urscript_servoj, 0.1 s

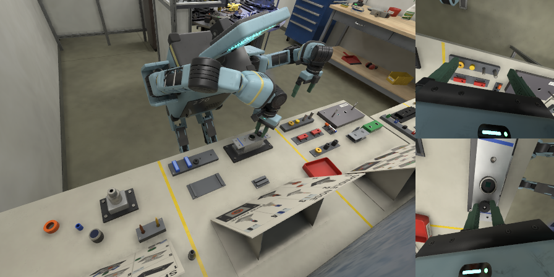R joints 156 -9 -113 89 -51 66 150, 408 110 91, 0 0 -100, -93 -37 0, 24. L joints 130 98 -70 128 109 -114 35, 300 454 161, 0 -1 -100, -1 100 -1, 110. Torso joints 356. Base. Camera 844 -456 734, -57 37 -73, 46 88 8
servoj([2.7199, -0.1509, -1.9802, 1.5591, -0.8909, 1.1568, 2.6204]) # right
rq_move(200) # right
servoj([2.2765, 1.7100, -1.2134, 2.2320, 1.9018, -1.9847, 0.6041]) # left
rq_move(0) # left
set_torso([0.356])
set_base([0.000, 0.000, 0.0000])

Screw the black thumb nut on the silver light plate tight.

servoj([2.7226, -0.1470, -1.9782, 1.5613, -0.8893, 1.1595, 2.6192]) # right
rq_move(167) # right
servoj([2.2767, 1.7103, -1.2131, 2.2330, 1.9023, -1.9848, 0.6050]) # left
set_base([0.000, 0.000, -0.0001])
